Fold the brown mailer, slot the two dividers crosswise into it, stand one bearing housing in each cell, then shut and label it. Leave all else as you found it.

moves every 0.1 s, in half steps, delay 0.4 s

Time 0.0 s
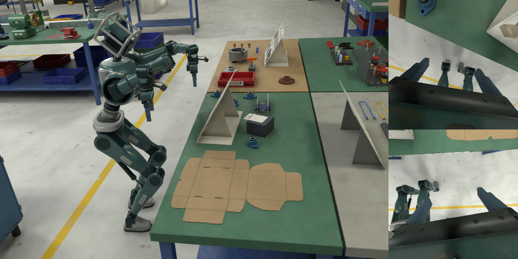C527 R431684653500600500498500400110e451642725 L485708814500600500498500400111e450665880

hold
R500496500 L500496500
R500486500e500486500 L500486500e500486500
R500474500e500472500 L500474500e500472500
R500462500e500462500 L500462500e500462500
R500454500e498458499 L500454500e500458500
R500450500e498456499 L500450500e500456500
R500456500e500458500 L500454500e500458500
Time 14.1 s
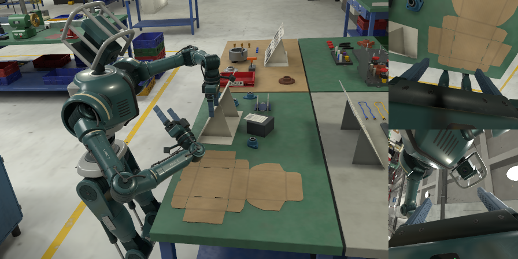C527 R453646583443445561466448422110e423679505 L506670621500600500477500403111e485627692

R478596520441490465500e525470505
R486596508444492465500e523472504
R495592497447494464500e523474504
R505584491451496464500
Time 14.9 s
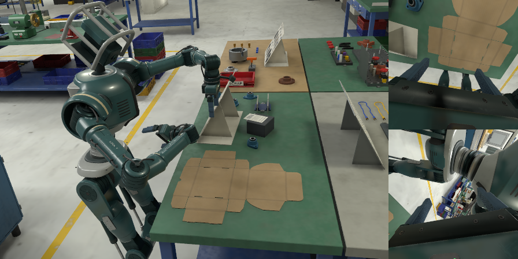C527 R439687597426539555443421480110e435669506 L506670621500600500478500403111e485628692

R535546474468502467500
R537538475473502467500
R538534477474500468500
R539526478478502470500
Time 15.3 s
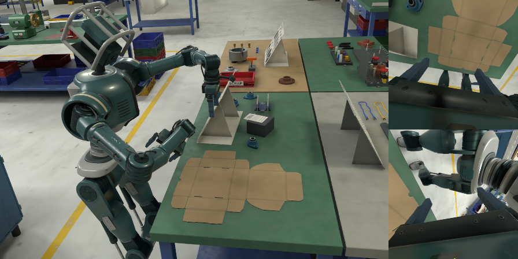C527 R444703593441572537423436502110e439663507 L506670621500600500477500403111e485628692

R538520477480502471500
R537516479483502472500
R535512483486502476500
R531508485487500477500
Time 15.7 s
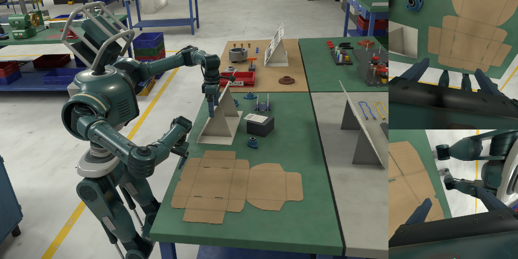C527 R452711588462590520410459514110e441658508 L506670621500600500477500403111e485628692

R528506486488500480500
R526504489490502481500
R524502490493502484500e505484503
R520500493493500487500
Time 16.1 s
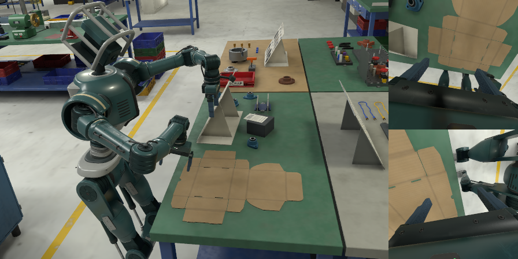C527 R460714584481598509404480520110e443655508 L506670621500600500477500403111e485628692

R516500495494500490500
R509500496498500492500
R506500497498500495500
R504500497
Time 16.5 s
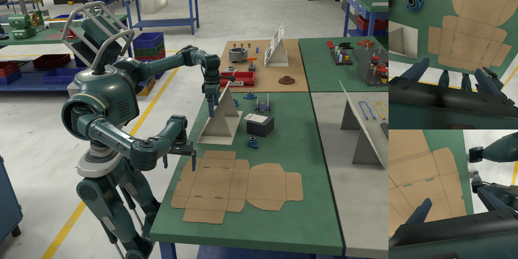C527 R465715581494600503402494521110e444652509 L506670621500600500477500403111e485627692

hold
hold
R500514500 L501540494500500500488
R499528497 L501580487500500500477
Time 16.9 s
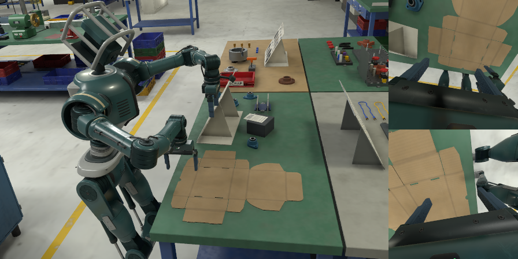C527 R467715580500600500402500521110e444651509 L506670621500600500477500403111e485627693

R499534497 L501594487
R501532498 L500592488500498500479
R500532500 L498594487
R500532500 L497598485500500500485
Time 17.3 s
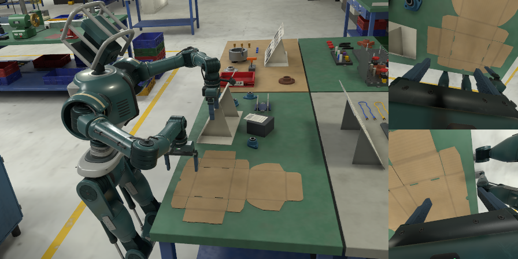C527 R467717580500600500402500521110e444652509 L506676620500600500477500403101e485629692

R500534500 L499598481
R500534500 L500594479498500499486
R500534500 L496594482
R500534500 L493596484500498500486
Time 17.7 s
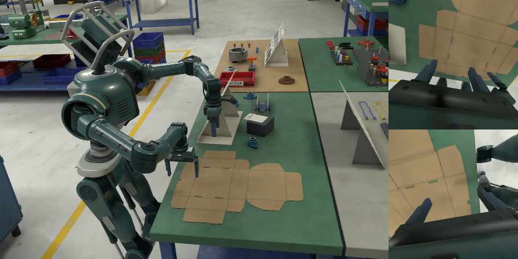C527 R468724580500600500402500521110e444656510 L506697618500600501478501402071e486639690

R500534500 L493594487
R497534501 L497592489
R497534501 L498586495
R499530502 L501572498
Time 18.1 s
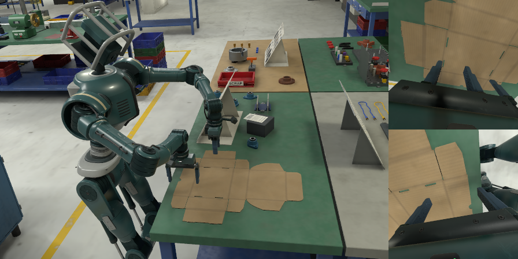C527 R468732580500600500402500521110e443659511 L506719614500600500478500402048e487649686

R500518500 L502542501
hold
L500500500
R500500500
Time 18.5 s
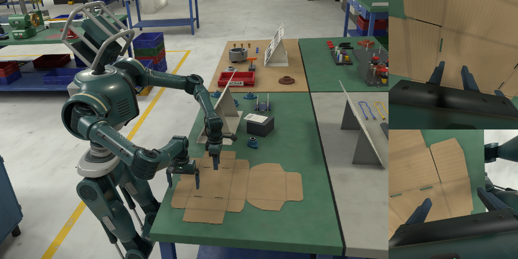C527 R467740580500600500402500521110e443663512 L505738612499600501479500402041e485659681

L500502500
R501504498499500497500 L500510500
R503506499500500496500 L500518500
R503506499500500496500 L500518500
R503506499497500496500 L501510498
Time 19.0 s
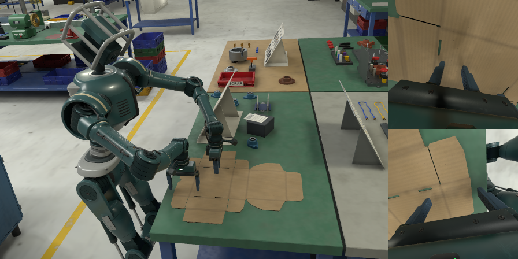C527 R467741580500600500402500521110e442664512 L505742612500600500479500402041e485662680

R501506498498500495500 L500506500
R500506500 L500508500
hold
L500508500500500500500
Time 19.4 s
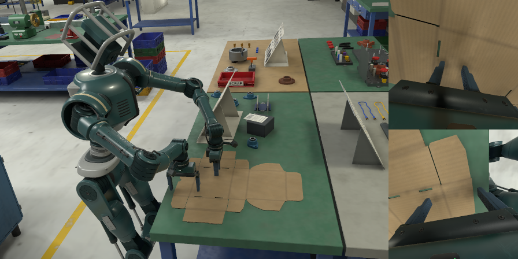C527 R468742580502600500402502521110e442665512 L505745612499600500479500402041e484664679

hold
hold
R503504499
R505506498
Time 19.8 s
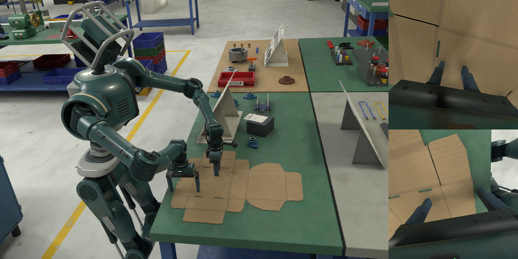C527 R468743580505600499402505521110e442666512 L505745612500600500479500402041e484664679

R505506498
R503504499
R502504501
R503502499498500499497
hold
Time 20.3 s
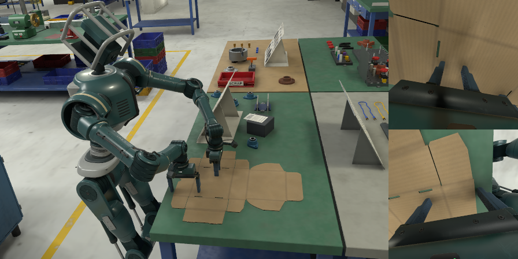C527 R468744580505600499402505521110e442666513 L505745612500600500479500402041e484664679

R500500500
R500500500500500500497
hold
R502500501502500501497
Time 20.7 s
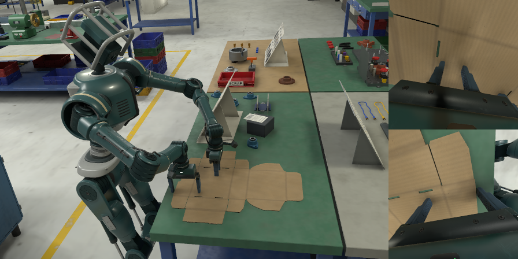C527 R469745580505600499402505521107e442666513 L505745612500600500479500402041e484664679

hold
R503500499500500500497
hold
R503500499500500500497 L499508502
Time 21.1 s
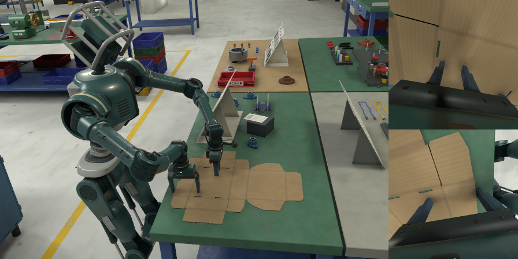C527 R468745580505600499402505521101e442666513 L505745611500600500479500402041e484664679

hold
R503500499501500498497
hold
R501502498498500499497
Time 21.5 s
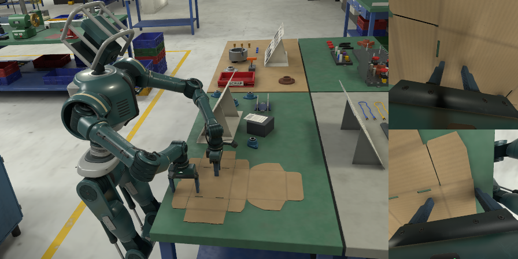C527 R468744580504600499402505521096e442666513 L505745611500600500479500402041e484664679

hold
R502500501500500500497
hold
R503500499500500500497
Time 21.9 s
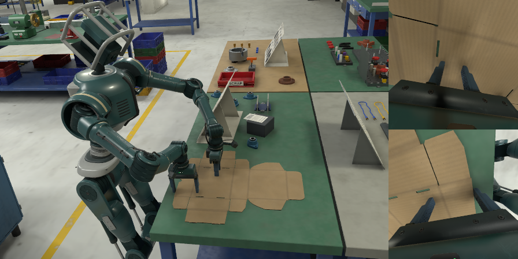C527 R468744580505600499402505521091e442666513 L506745611500600500479500402041e484664679

hold
R503500499500502500497
hold
R503500499500500500497
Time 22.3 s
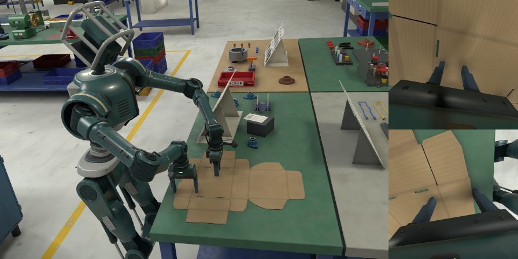C527 R468744580505600499402505521085e442666513 L506745611500600500479500402041e484664679

hold
R502502501500500500497
hold
R503500499500500500497
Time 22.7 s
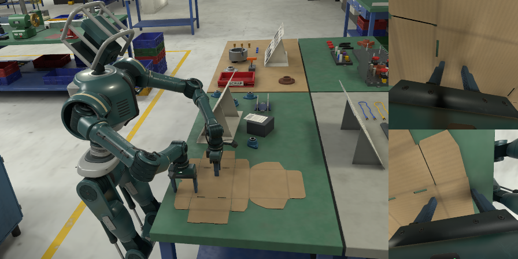C527 R468744580505600499402505521080e442666513 L506745611500600500479500402041e484664679

R501500498
R503500499501500498497
hold
R502500501498500499497
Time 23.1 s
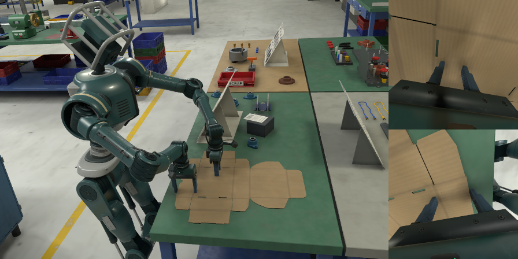C527 R468745580504600499402504521075e442666513 L506745611500600500479500402041e484664679

hold
R501502498500500500497
R501502498
R502500501500502500497
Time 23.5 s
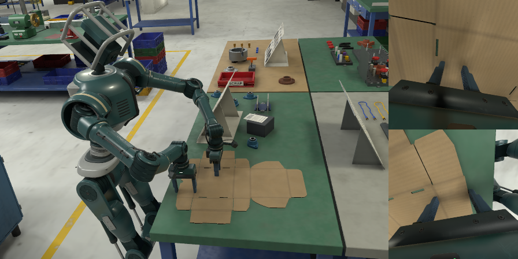C527 R469744580505600499402505521070e442666513 L506745611500600500479500402041e484664679

R502500501
R503500499500500500497
hold
R503500499500500500497
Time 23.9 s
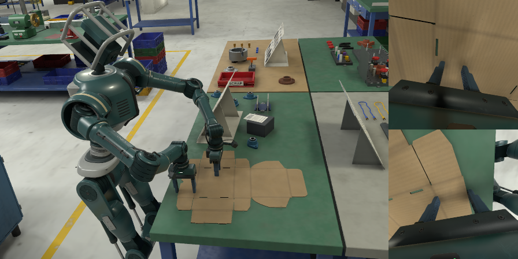C527 R468745580505600499402505521065e442666513 L506745611500600500479500402041e484664679

hold
R502500501501500498497
hold
R501502498500500500497
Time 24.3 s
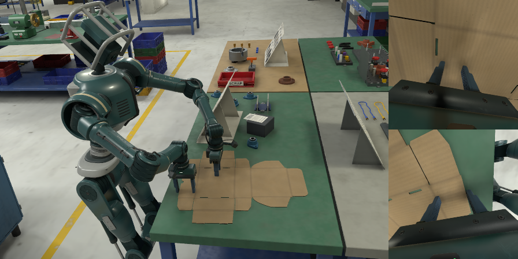C527 R468744580504600499402505521059e442666513 L506745611500600500479500402041e484664679

hold
R503500499500500500497
hold
R502500501500500500497
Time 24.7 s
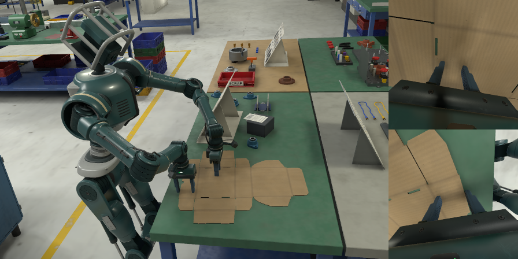C527 R468744580505600499402505521054e442666513 L506745611500600500479500402041e484664679

hold
R503500499500502500497
hold
R503500499498500499497
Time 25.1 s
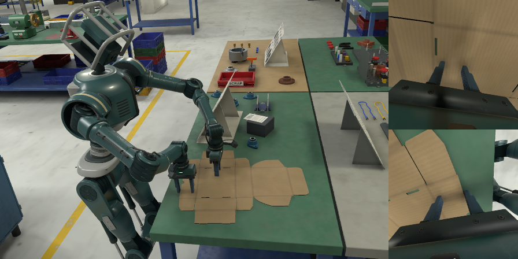C527 R468745580505600499402505521049e442666513 L506745611500600500479500402041e484664679

hold
R500502500500500500497
hold
hold
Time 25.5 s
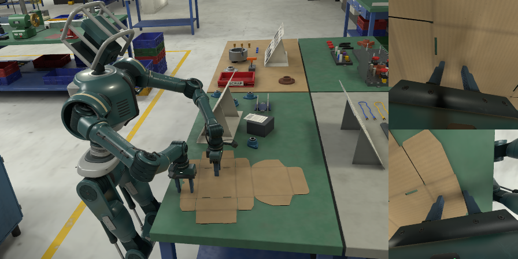C527 R469744580505600499402505521044e442666513 L506745611500600500479500402041e484664679

R505500498500496500516 L497510501
R512500495500490500533 L497512501
R516498495500488500500 L496516503
R516496495500490500540
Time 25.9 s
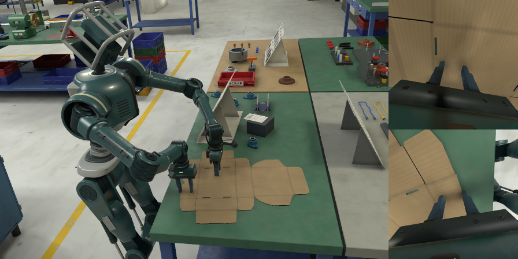C527 R469744580505600499402505521041e442666513 L506745611500600500479500402041e484664679

R516496495500490500500 L496518503
R516498495500490500500e507486499
R511498497
R505498498500498500500
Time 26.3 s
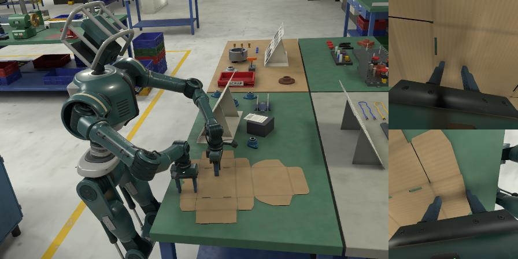C527 R471744579505600499401505514064e442665513 L506745611500600500479500402041e484664679

R502500501
R502502501
R502504501
R502508501
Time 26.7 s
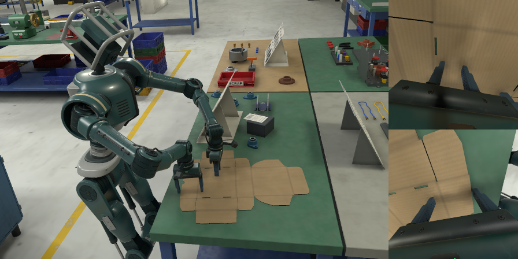C527 R474743578505600499401505509090e444663513 L506745611500600500479500402041e484664679

R500510500
R500510500
hold
hold
R501504498500500500497
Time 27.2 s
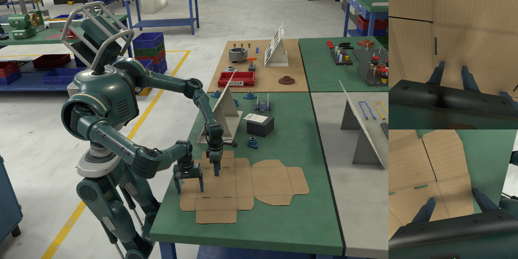C527 R474744578505600499401505509090e444663513 L506745611500600500479500402041e484664679

hold
hold
R503504499500500500497
hold
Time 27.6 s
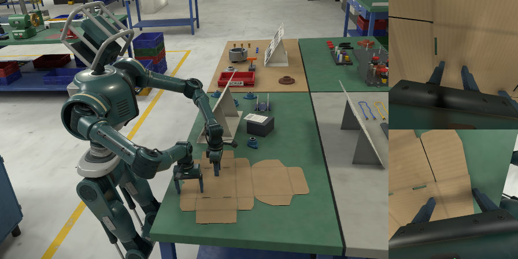C527 R474745578505600499401505509090e444664513 L506745611500600500479500402041e484664679

R505502498499500497497
hold
R505502498501500498497
hold
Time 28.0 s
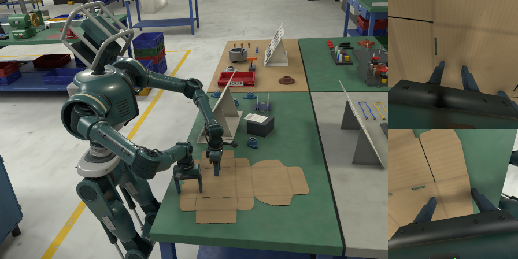C527 R473745578504600500400504509085e444664513 L506745611500600500479500402041e484664679

hold
hold
hold
hold
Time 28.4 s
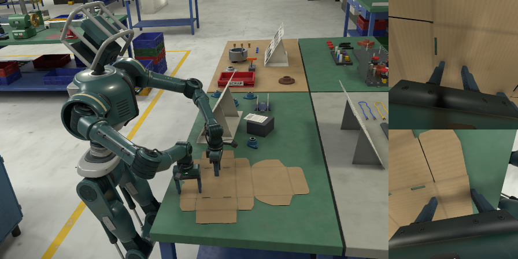C527 R473745578504600500400504508080e443664513 L506745611500600500479500402041e484664679

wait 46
R508498498
R508494498
R508490498
R507488499
R507488499
R509488500
R511486501
R506486501500500500497
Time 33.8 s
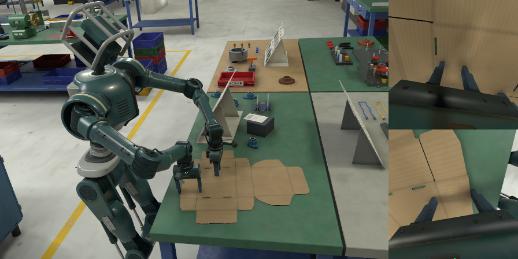C527 R473744578504600500400504508080e443663513 L506745611500600500479500402041e484664679

R505484498500500500496
R505484498
R505486498500500500497
R507488499
